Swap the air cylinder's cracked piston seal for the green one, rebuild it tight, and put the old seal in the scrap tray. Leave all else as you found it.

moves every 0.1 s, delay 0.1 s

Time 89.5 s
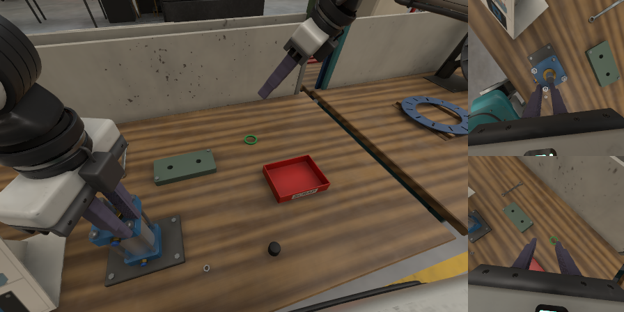C547 R519567359459588525554501584050e606520295 L455584282502600499510501600021e385512255

L500498500500514500500
L500495499500527500500
L500493499500540500500
L500493499500549500500
L500495500500553500500e500505502
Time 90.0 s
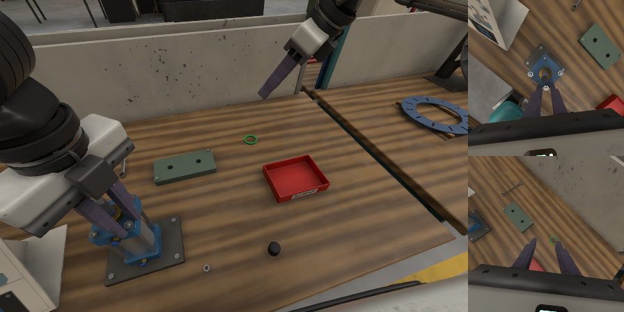C547 R519567359459588525554501584050e606520295 L455582282501600499547500588021e384514256

L500498500500554500500
L500499500500554500500
L500500500500553500500
L500500500500553500500
L500500500500553500500e501507504
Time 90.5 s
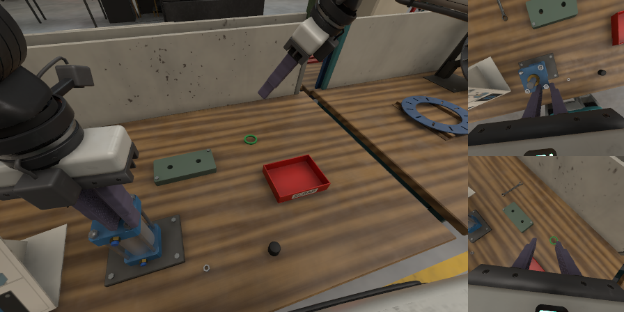C547 R519567359459588525554501584050e606520295 L456580281500600498600500506021e384519258

L500500500501553501500
L500500500501554500500
L500501500500554500500
L500500501500553500500e502508504
L500500501500553501500
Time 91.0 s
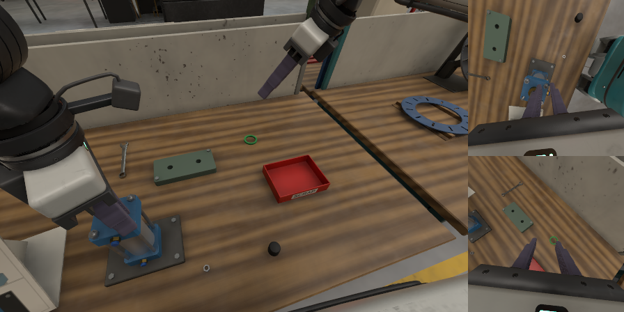C547 R519567359459588525554501584050e606520295 L456581280499600500557500418021e384524260

L500500500500553500500
L500501500500553500500e500506502
L499502500500554500500
L500504500500554500500
L500507500500552500500
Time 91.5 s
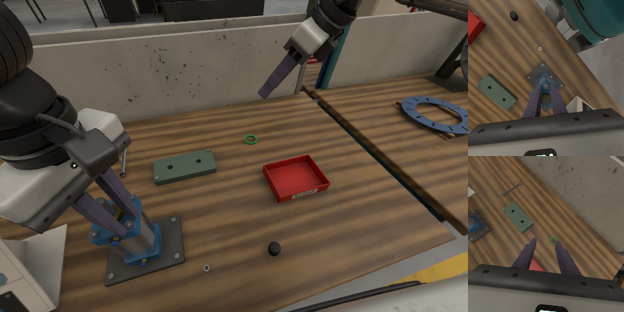C547 R519567359459588525554501584050e606520295 L455581280499600501459500409021e384528262

L500507500501544500500
L500505499501534500479
L500503500500519500500
hold
hold
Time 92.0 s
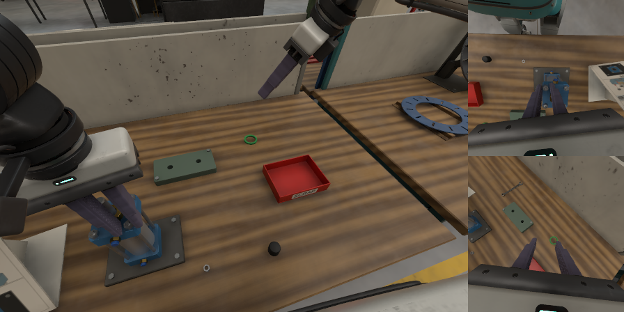C547 R519567359459588525554501584050e606520295 L454584280500600502409501459021e384534263

hold
hold
L500500499500498500500
L500500499500487500500
L500500499500473500500e499494498
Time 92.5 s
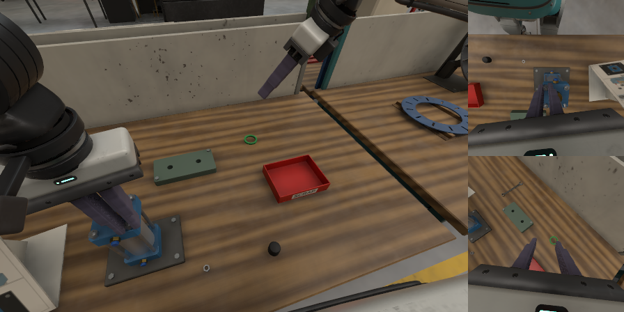C547 R519567359459588525554501584050e606520295 L455584280500600502409501458012e384534263

L500500500500460500500
L500500500500451500500
L500500500500447500500e499490497
L500500500500446500500
L500500500500446500500
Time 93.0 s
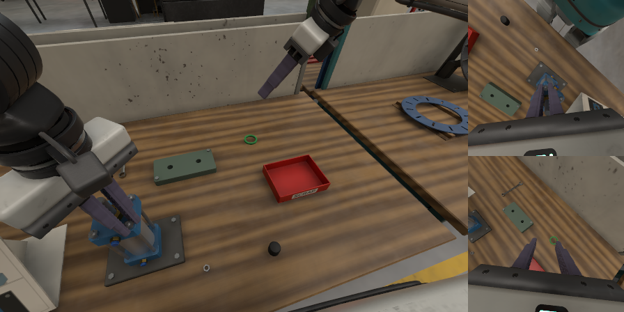C547 R519567359459588525554501584050e606520295 L455584280499600501465501406012e384530262

L500500500500447500500
L500500500500447500500
L500500501500446500500e500490497
L500500501500446500500
L500500501500447500500
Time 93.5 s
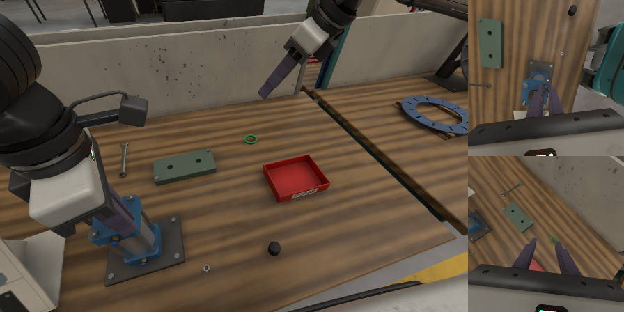C547 R519567359459588525554501584050e606520295 L456583280498600499562501422012e384526260

L500500501500447500500
L500500502500447500500e501489497
L500500502500446500500
L500500502501446500500
L500500502501447500500
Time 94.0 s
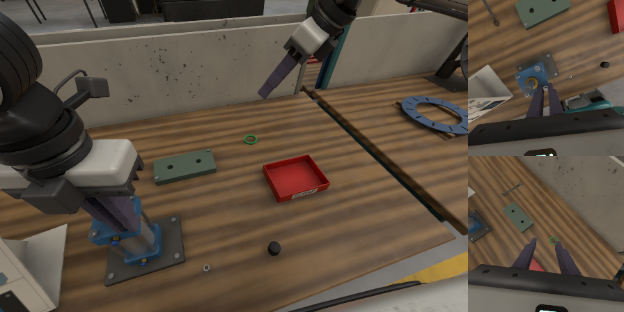C547 R519566359459588525554501584050e606520295 L456584281500600498599500513012e384521259

L500500502500447500500e502489497
L500500502500446500500
L499500502501448500500
L499500502501456501500
L499500502500466501514
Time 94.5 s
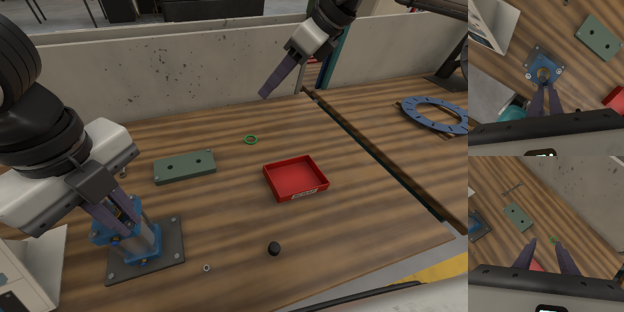C547 R519567359459588525554501584050e606520295 L456584282502600498541501591012e384516257

L499500502500481500509
L499500501501494500500
hold
hold
L499500501
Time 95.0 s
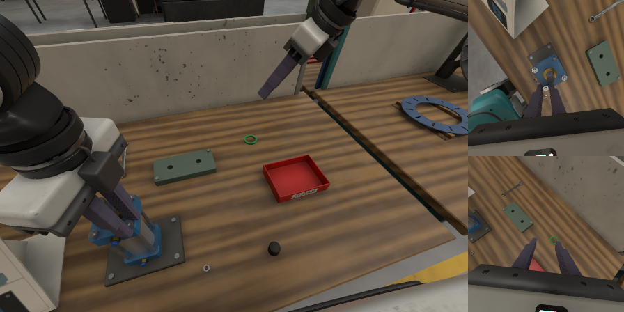C547 R519567359459588525554501584050e606520295 L455584282502600499510501600021e384515256

L500500500500502500500
L500498500500514500500
L500496500500528500500
L500494500500540500500e500502501
L500493500500549500500e500502501
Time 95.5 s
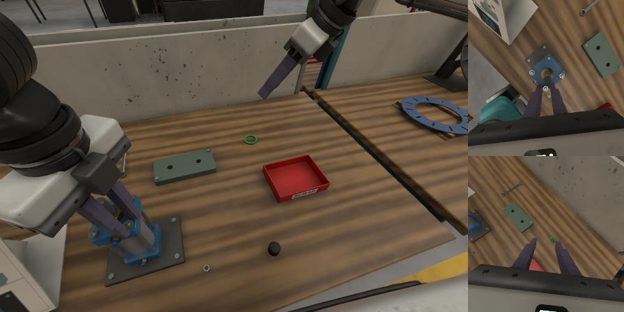C547 R519567359459588525554501584050e606520295 L455583282502600499531500595021e384516257

L500495500500553500500
L499498499500554501500
L500500500500553501500
L501500500500553500500
L500500500500553500500e500508503
